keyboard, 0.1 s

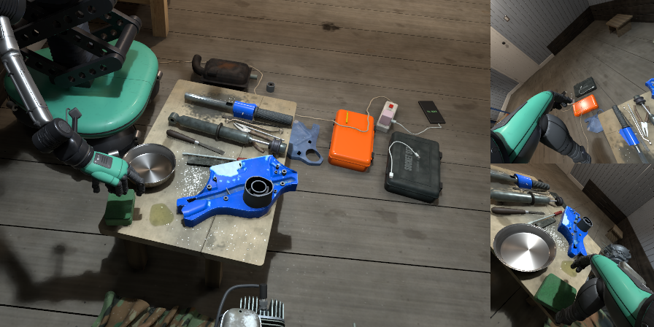R -251 842 663, 0 100 0, 100 0 5, 88, tips 15 -5 124, 24 98 125, 6 98 125, -10 40 66, -22 39 59. L 90 503 1139, 0 100 0, -100 0 8, 96, tips 15 12 123, 21 -106 124, 4 -106 125, -13 -107 122, -28 -104 102. Camera 929, 6 74 67, 100 -8 0

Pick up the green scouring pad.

-
